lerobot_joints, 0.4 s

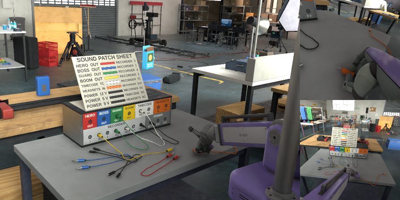R joints 6 70 22 -36 -35 92, 657 -109 5, 40 18 -90, 42 -91 0, 0, tips 18 36 105, 19 56 103, 7 32 74, -8 29 67, -17 31 59. Torso joints 654. Base. Camera -557 967 751, 81 -51 -28, -53 -85 4
{"j1.pos": 6.2, "j2.pos": 69.5, "j3.pos": 22.2, "j4.pos": -36.5, "j5.pos": -34.7, "j6.pos": 92.1, "grip.pos": 0, "thumb_x.pos": 17.9, "thumb_y.pos": 36.3, "thumb_z.pos": 104.6, "index_x.pos": 19.4, "index_y.pos": 55.9, "index_z.pos": 103.0, "middle_x.pos": 6.7, "middle_y.pos": 32.4, "middle_z.pos": 74.1, "ring_x.pos": -8.0, "ring_y.pos": 28.9, "ring_z.pos": 67.0, "little_x.pos": -17.0, "little_y.pos": 31.1, "little_z.pos": 59.1, "t1.pos": 654.4, "forward.pos": 0.0, "left.pos": 0.0, "turn_left.pos": 0.0}

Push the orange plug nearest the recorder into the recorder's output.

{"j1.pos": 2.9, "j2.pos": 72.4, "j3.pos": 23.7, "j4.pos": -38.2, "j5.pos": -40.4, "j6.pos": 96.7, "grip.pos": 0, "thumb_x.pos": 19.7, "thumb_y.pos": 53.7, "thumb_z.pos": 93.0, "index_x.pos": 23.1, "index_y.pos": 39.8, "index_z.pos": 91.4, "middle_x.pos": 6.7, "middle_y.pos": 32.4, "middle_z.pos": 70.6, "ring_x.pos": -7.9, "ring_y.pos": 29.2, "ring_z.pos": 63.7, "little_x.pos": -16.0, "little_y.pos": 31.1, "little_z.pos": 58.6, "t1.pos": 654.5, "forward.pos": -0.2, "left.pos": 0.0, "turn_left.pos": 0.0}
